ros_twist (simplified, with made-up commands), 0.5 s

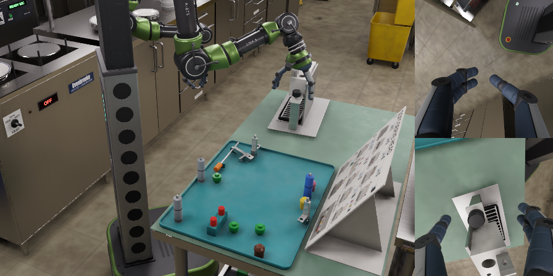R 470 -256 1067, -6 6 -100, -64 76 8, 120, tips 0 -69 146, 12 68 147, -12 68 147. L 250 227 911, 19 1 -98, -98 -4 -19, 20, tips 0 19 145, 12 -18 147, -12 -18 147. Base. Camera -266 -1610 1772, 25 82 -51, 96 -29 0

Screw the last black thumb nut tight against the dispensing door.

right_twist: {linear: {x: -0.052, y: 0.019, z: 0.011}, angular: {x: 0.15, y: 0.12, z: 0.32}}
right_gripper: {position: 0.120}
right_thumb: {thumb_x: 0.000, thumb_y: 0.000, thumb_z: 0.000}
right_index: {index_x: 0.000, index_y: 0.000, index_z: 0.000}
right_middle: {middle_x: 0.000, middle_y: 0.000, middle_z: 0.000}
left_twist: {linear: {x: 0.000, y: 0.000, z: 0.000}, angular: {x: 0.00, y: 0.00, z: 0.00}}
left_gripper: {position: 0.021}
left_thumb: {thumb_x: 0.000, thumb_y: 0.000, thumb_z: 0.000}
left_index: {index_x: 0.000, index_y: 0.000, index_z: 0.000}
left_middle: {middle_x: 0.000, middle_y: 0.000, middle_z: 0.000}
cmd_vel: {linear: {x: 0.000, y: 0.000}, angular: {z: 0.000}}
